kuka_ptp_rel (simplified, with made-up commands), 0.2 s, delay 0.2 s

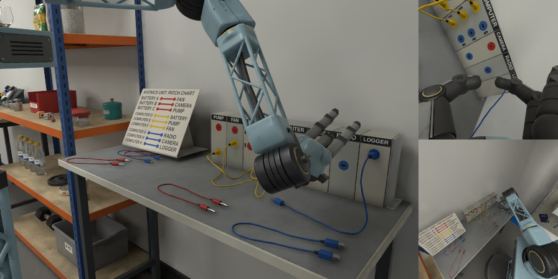R joints 57 87 -35 87 -44 -99 59, 408 -716 153, 96 -22 -19, 5 -51 86, 24, tips 0 -25 158, 30 122 160, 0 22 160, -30 124 157. Torso joints 790. Base. Camera -469 -713 412, 92 31 -24, 32 -95 -1

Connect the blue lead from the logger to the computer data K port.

GRIP(23.5)
